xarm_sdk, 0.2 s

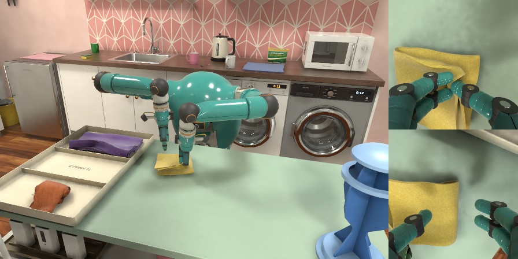R 461 -49 878, -4 4 -100, -91 -41 2, 55, tips 0 -36 146, 12 36 147, -12 35 146. L 531 60 843, -21 -15 -97, 89 37 -26, 0, tips 0 5 142, 12 -7 144, -12 -7 144. Base. Camera 1433 367 1408, -88 -26 -41, -29 96 1
right.set_servo_cartesian([460.8, -48.8, 878.2, 178.8, 2.9, -66.1])
right.set_gripper_position(369)
right.move_thumb(0.0, -36.3, 145.5)
right.move_index(11.5, 35.6, 146.5)
right.move_middle(-11.5, 35.3, 146.5)
left.set_servo_cartesian([530.7, 60.4, 842.9, -165.1, 3.0, 113.5])
left.set_gripper_position(0)
left.move_thumb(0.0, 5.4, 141.8)
left.move_index(11.5, -7.5, 144.2)
left.move_middle(-11.5, -7.1, 143.7)
base.move(0.0, 0.0, 0.0)

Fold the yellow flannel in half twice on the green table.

right.set_gripper_position(371)
right.move_thumb(0.0, -35.9, 145.6)
right.move_index(11.5, 36.0, 146.5)
right.move_middle(-11.5, 35.7, 146.5)
left.set_servo_cartesian([530.7, 60.5, 842.8, -165.0, 3.1, 113.6])
left.set_gripper_position(9)
left.move_thumb(0.0, 8.7, 143.3)
left.move_index(11.5, -9.7, 145.2)
left.move_middle(-11.5, -8.4, 145.3)
base.move(-0.1, -0.1, 0.0)
